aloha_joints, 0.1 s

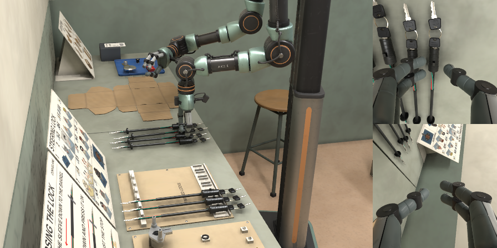R joints 0 1 74 86 -60 -108, 507 -40 199, 46 86 -21, -1 24 97, 16, tips 0 -17 145, 12 16 147, -12 16 147. L joints -13 -5 96 -5 -82 -73, 335 213 56, 0 0 -100, -29 96 0, 27, tips 0 22 145, 12 -22 147, -12 -21 147. Torso joints 931. Base. Camera 212 1824 804, 7 -91 -41, -100 -8 1
[-0.233, -0.079, 1.669, -0.080, -1.437, -1.282, 0.21, 0.000, 0.022, 0.145, 0.012, -0.022, 0.147, -0.012, -0.021, 0.147, 0.004, 0.009, 1.297, 1.494, -1.047, -1.890, 0.13, 0.000, -0.017, 0.145, 0.012, 0.016, 0.147, -0.012, 0.016, 0.147, 0.931, 0.000, 0.000, 0.000]

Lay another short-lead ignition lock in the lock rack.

[-0.220, -0.076, 1.605, -0.078, -1.385, -1.277, 0.21, 0.000, 0.022, 0.145, 0.012, -0.021, 0.147, -0.012, -0.021, 0.147, 0.004, 0.009, 1.297, 1.495, -1.047, -1.890, 0.13, 0.000, -0.017, 0.145, 0.012, 0.016, 0.147, -0.012, 0.016, 0.146, 0.931, 0.000, 0.000, 0.000]
